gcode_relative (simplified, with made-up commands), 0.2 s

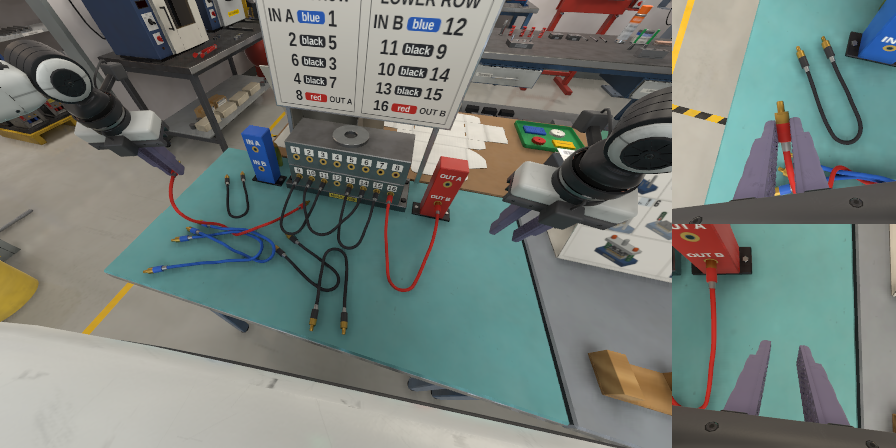R 464 -276 1008, 27 -8 -96, -28 -96 0, 30. L 520 492 1012, 36 10 -93, 27 -96 0, 15. Base. Head 10 52. Camera 144 13 1368, 61 11 -79, 17 -98 0

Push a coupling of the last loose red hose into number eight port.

T2 G91 G1 X-3.0 Y15.0 Z-9.8 A-0.2 B1.2 C7.6 S0.0
